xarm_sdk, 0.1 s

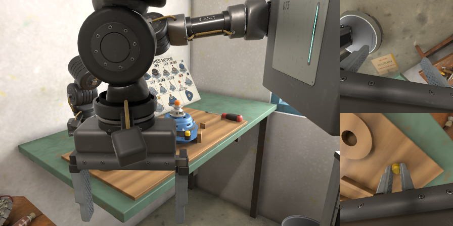R 669 -221 30, 0 0 -100, 97 26 0, 17. L 420 272 205, 0 0 -100, 100 1 0, 110. Base. Camera 357 541 430, 5 -95 -32, -100 -5 -1
right.set_servo_cartesian([669.4, -221.3, 29.6, -179.8, 0.2, 105.1])
right.set_gripper_position(129)
left.set_servo_cartesian([419.6, 271.7, 205.0, -180.0, 0.1, 90.3])
left.set_gripper_position(850)
base.move(0.0, 0.0, 0.0)

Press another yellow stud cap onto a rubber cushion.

right.set_servo_cartesian([666.6, -223.4, 34.0, -179.8, 0.2, 103.9])
right.set_gripper_position(0)
left.set_servo_cartesian([419.6, 271.6, 205.0, -180.0, 0.1, 90.3])
